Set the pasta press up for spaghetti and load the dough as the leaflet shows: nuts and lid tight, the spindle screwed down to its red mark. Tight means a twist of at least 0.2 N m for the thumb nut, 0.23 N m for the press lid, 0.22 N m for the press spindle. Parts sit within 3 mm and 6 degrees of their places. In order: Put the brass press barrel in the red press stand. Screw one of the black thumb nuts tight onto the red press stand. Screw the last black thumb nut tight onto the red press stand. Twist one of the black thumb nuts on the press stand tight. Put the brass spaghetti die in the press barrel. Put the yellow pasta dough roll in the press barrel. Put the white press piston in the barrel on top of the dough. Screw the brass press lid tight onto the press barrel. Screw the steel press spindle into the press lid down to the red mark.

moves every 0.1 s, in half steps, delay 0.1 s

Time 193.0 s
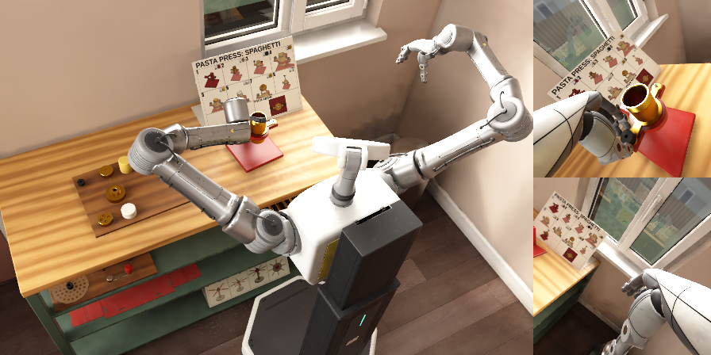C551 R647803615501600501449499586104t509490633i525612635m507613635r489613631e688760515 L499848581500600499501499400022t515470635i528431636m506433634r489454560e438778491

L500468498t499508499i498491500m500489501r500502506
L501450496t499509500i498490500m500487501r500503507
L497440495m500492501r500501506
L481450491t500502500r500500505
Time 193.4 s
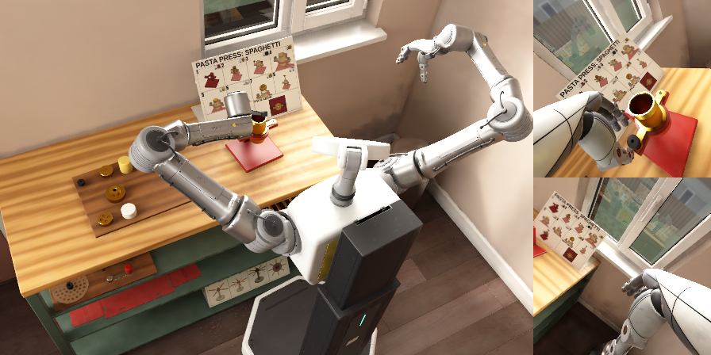C551 R647803615501600501449499586104t509490633i525612635m507613635r489613631e688760515 L499839581500600499501499400043t514479634i526420636m506419635r489457568e440774488

L459466488500498500500r500500503e493486465
L426484479500492500500m500501500e482498447
L397498470500488500500r500500501e472514431
L380510466500482500500e469524426
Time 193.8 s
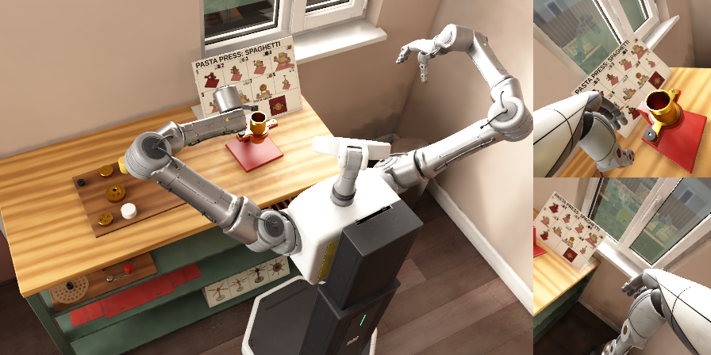C551 R647803615501600501449499586104t509490633i525612635m507613635r489613631e688759515 L488834578501600499505499400044t514479634i526419636m506419635r489457571e438772481

L376516465500476502500e470526429
L376518465500474502500e476526434
L376522465500472502500e481526438
L376522465500470500500e484526443
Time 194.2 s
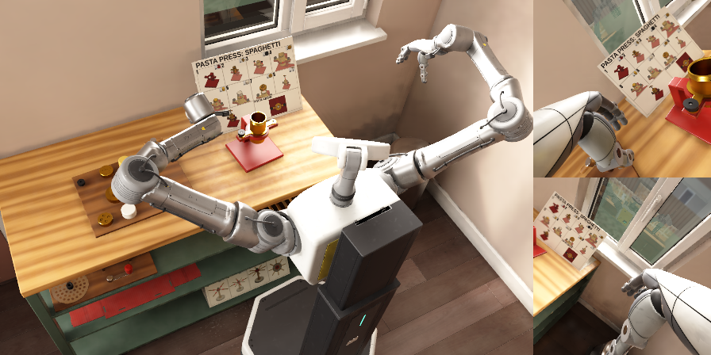C551 R647803615501600501449499586104t509490633i525612635m507613635r489613631e688760515 L461838571501600499521499402044t514479634i526419636m506420635r489456571e432778465

L374524463500468500500e485528449
L376526463500468502500e488524456
L376528463500468502500e493518465
L377528467500468502500
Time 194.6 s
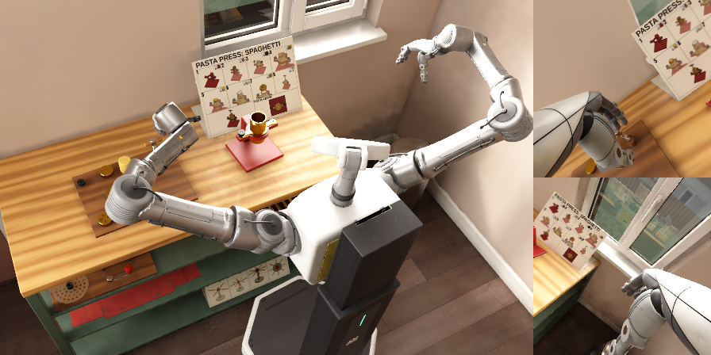C551 R647803615501600501449499586104t509490633i525612635m507613635r489613631e688760515 L431844563501600499546499411044t514479634i526419636m506420635r489456571e428784451

L377528467500466502500
L377530467500466502500
L379532468500468502500
L379532468502470502500
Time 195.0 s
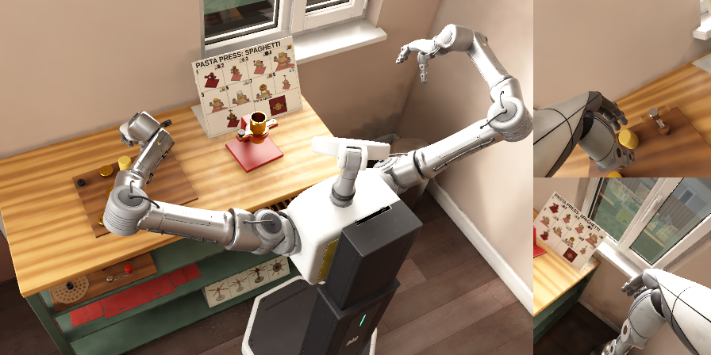C551 R647803615501600501449499586104t509490633i525612635m507613635r489613631e688760515 L405851556502600499566498425044t514479634i526419636m506420635r489456571e427789447

L380534466502470502500e495514503
L382538466500472502500
L381538470500474502500
L383542470502476502500
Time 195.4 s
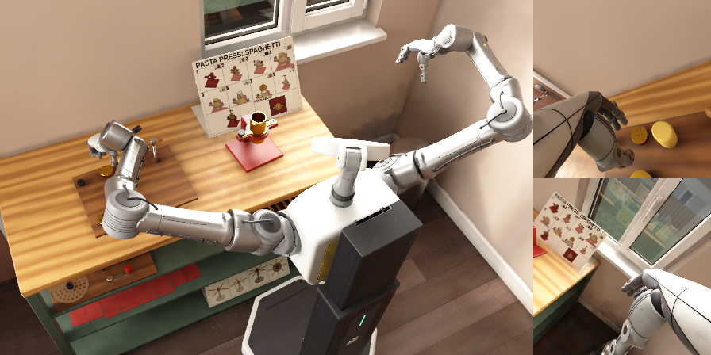C551 R647803615501600501450499586104t509490633i525612635m507613635r489613631e688760515 L382858550502600499578498438043t514479634i526419636m506420635r489456571e426791448

L389546471501480504500
L416544479e492522529
L447538488500496502500
L477522494
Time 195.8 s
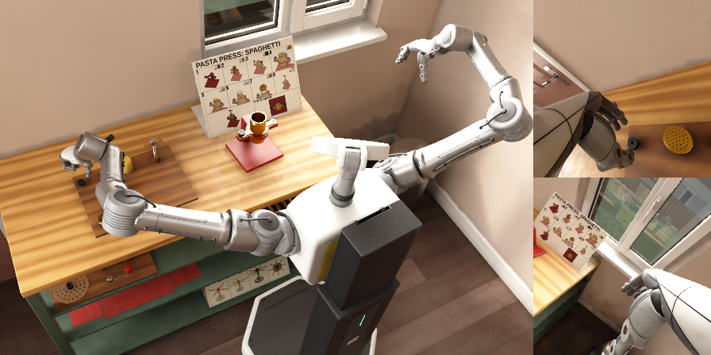C551 R647803615501600501449499586104t509490633i525612635m507613635r489613631e688760515 L361868544502600499585498447043t514479634i526419636m506420635r489456571e424796452

L492508499
L500500500502500502500
hold
hold
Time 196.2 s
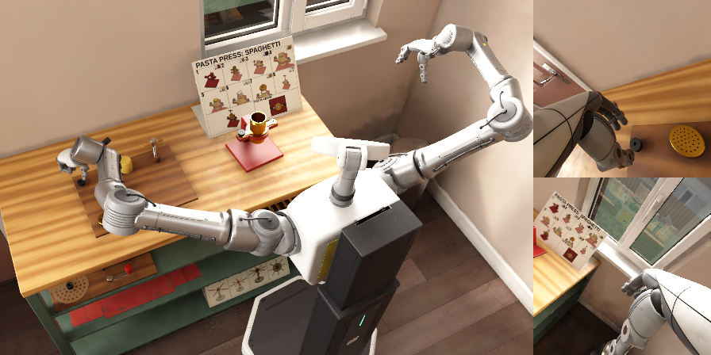C551 R647803615501600501449499586104t509490633i525612635m507613635r489613631e688760515 L359870544501600499585499447043t514479634i526419636m506420635r489456571e424798454

hold
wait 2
L504496501
L506496501
hold
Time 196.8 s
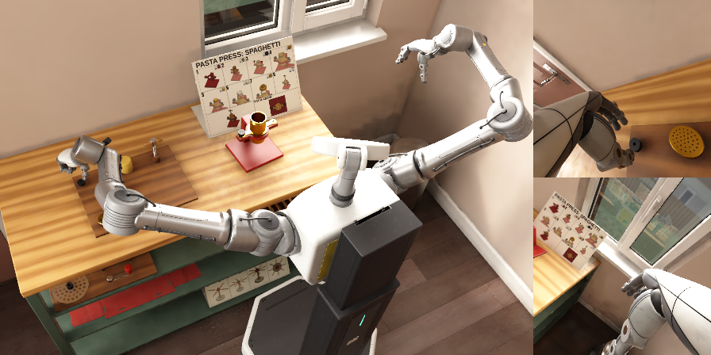C551 R647803615501600501449499586104t509490633i525612635m507613635r489613631e688760515 L359870544501600500585499447043t514479634i526419636m506420635r489456571e424798454

hold
hold
L500524498
L500550498
L500556498
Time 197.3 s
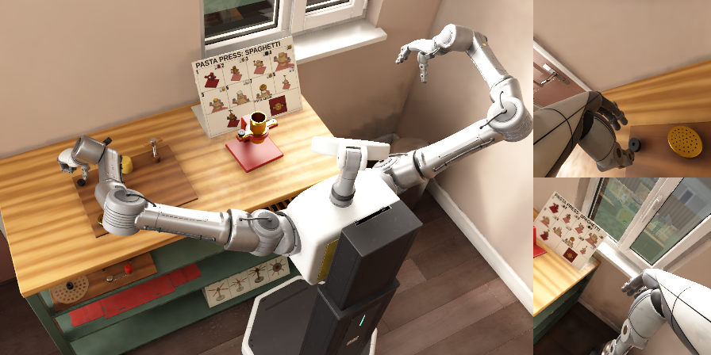C551 R647803615501600501449499586104t509490633i525612635m507613635r489613631e688760515 L359873544501600499585499447043t514479634i526419636m506420635r489456571e423800455

L500544498
L500526498
hold
L502500498
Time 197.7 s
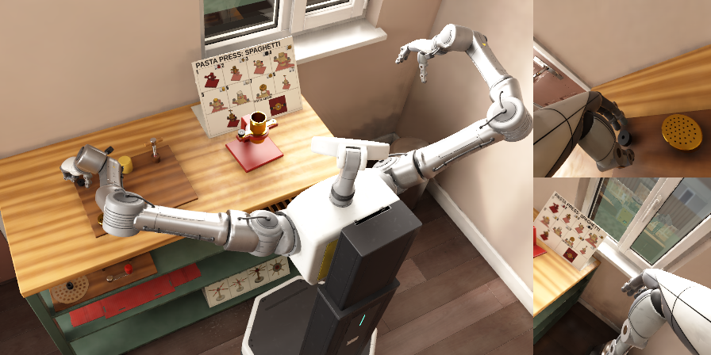C551 R647803615501600501449499586104t509490633i525612635m507613635r489613631e688760515 L359882544501600499585499447043t514479634i526419636m506420635r489456571e422803456

hold
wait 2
Lt500497500i500505500m500503500
Lt501494501i500508500m500507500
Lt501491501i500511500m500510500
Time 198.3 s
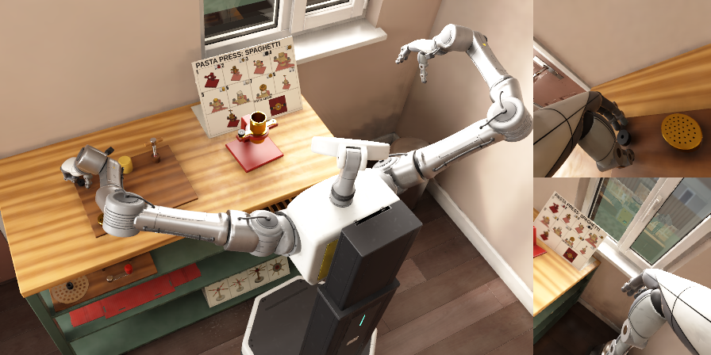C551 R647803615501600501449499586104t509490633i525612635m507613635r489613631e688760515 L359882544501600499585499447040t514478634i526422636m506421635r489456571e422803456

Lt502490500i499511500m500511500
Lt502489500i499507500m500511500
Lt501495500i500506500m500505500
Lt500498499i500502499m500501499
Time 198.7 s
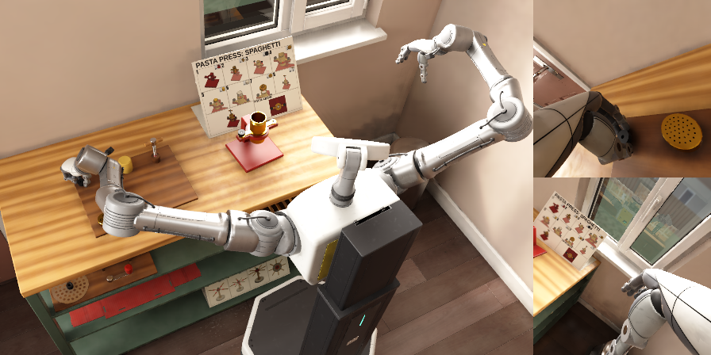C551 R647803615501600501449499586104t509490633i525612635m507613635r489613631e688760515 L359882544501600500585499447020t515469635i525433636m506432636r489456571e422803456

Lt500493497i499504498m500503497r500500498
Lt501487496i499505498m500506497r500500497
Lt501491497i499503499m500504498r500500497
L502496498t500492498r500500497
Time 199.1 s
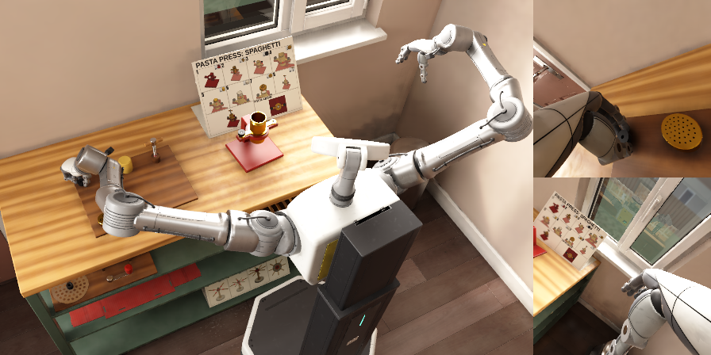C551 R647803615501600501449499586104t509490633i525612635m507613635r489613631e688760515 L359882544501600499585499447019t515468634i525434635m506432635r489456570e422803456

L502492498t500493498r500500497
L506482501t500493498r500500497
L514470502
L537458510t500492498r500499497e505476495
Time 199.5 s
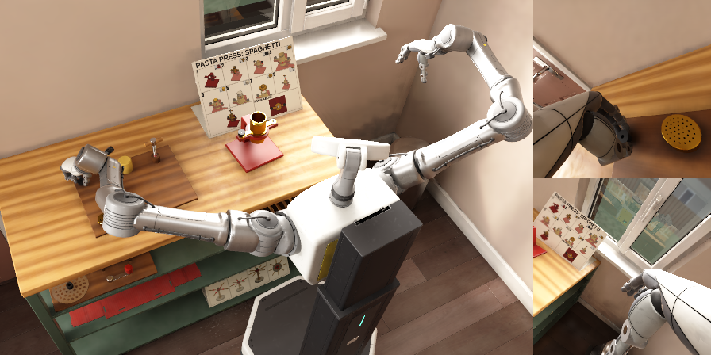C551 R647803615501600501449499586104t509490633i525612635m507613635r489613631e688760515 L360880544501600500585499447019t516468634i525434635m506432635r489456566e423802455

L566448520t500492498r500499497e507468493
L589446528t500492498i500504499r500499497
L602448532t500491498m500505499r500499498
L606450534t500489497i499505498m500506498r500499498
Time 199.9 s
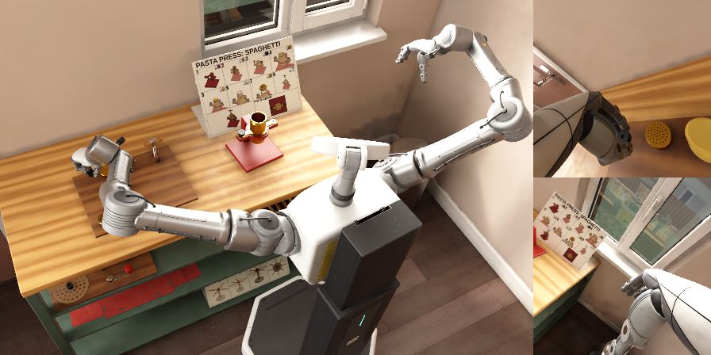C551 R647803615501600501449499586104t509490633i525612635m507613635r489613631e688759515 L372871548500600500585500448019t516468634i525434635m506432635r489455562e424797453

L608450535t500489497r500499499
L610452533t500488497i499506498m500507497r500499499e509470520
L610452533t500488497e510468528
L610452535t500488497e509474534
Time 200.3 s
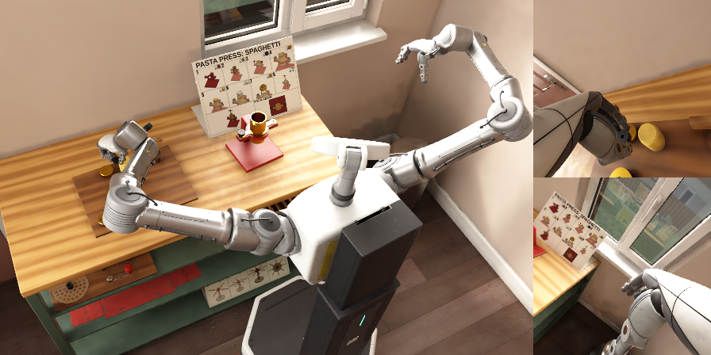C551 R647803615501600501449499586104t509490633i525612635m507613635r489613631e688759515 L394861555500600500585500448018t516468634i525434635m507432635r489454560e425792453

L610456533t500488497e510474540
L610458533498504498500t500488497i499505499e514472545
L608458533498510498500t500488497e514472545
L608460533498526498500t500488497e513476536
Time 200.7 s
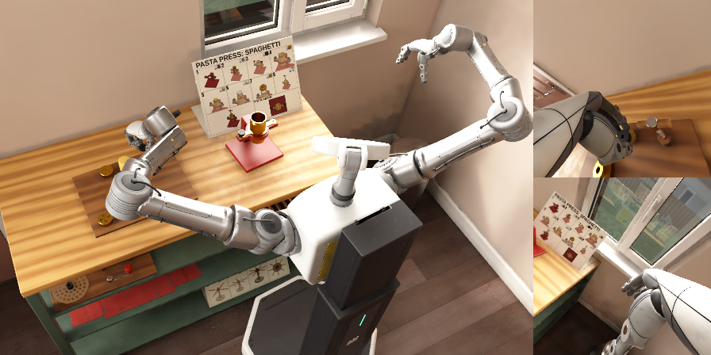C551 R647803615501600501449499586104t509490633i525612635m507613635r489613631e688760515 L417851562500600500585500447018t516468634i526435635m507433635r489453560e428786460

L610462533498550500500t500488497e511478522
L610464533500570500500t500488497e509484509
L610464535500582498500t500488497e507488509
L610464535500588498500t500488497e506488513
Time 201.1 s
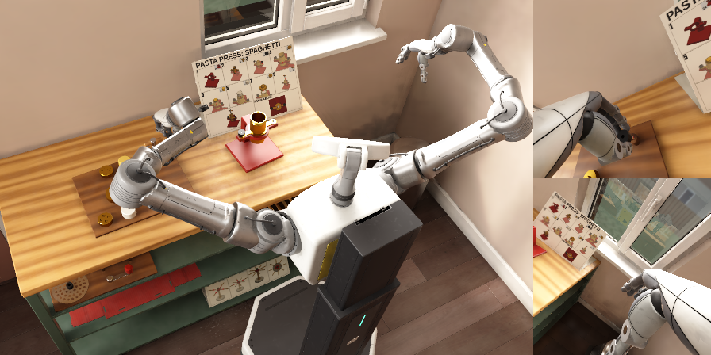C551 R647803615501600501449499586104t509490633i525612635m507613635r489613631e688760515 L440844570499600499563500423018t516468634i526435635m507433635r489453560e430781465

L610466535500592498500t500488497e509488524
L608468535501596496500t500488497e511488534
L608468535501598496500t500488497
L610468537500600498500t500488497
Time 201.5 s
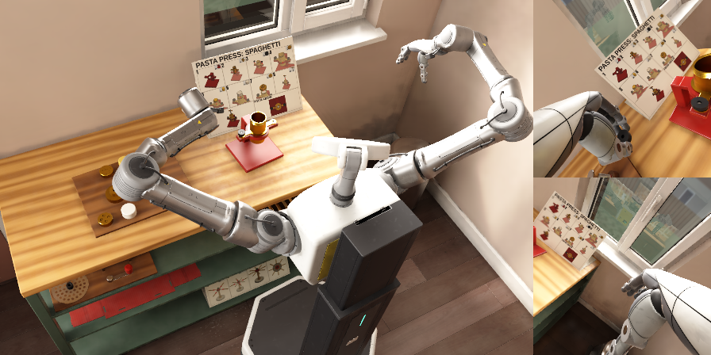C551 R647803615501600501449499586104t509490633i525612635m507613635r489613631e688760515 L464837578499600498502498400018t516468634i526435635m507433635r489453560e432778469

L612472537500600498500t500488497
L614476537501598496500t500488497
L616478538501598496500t500488497
L616482536501596496500t500488497e545540630
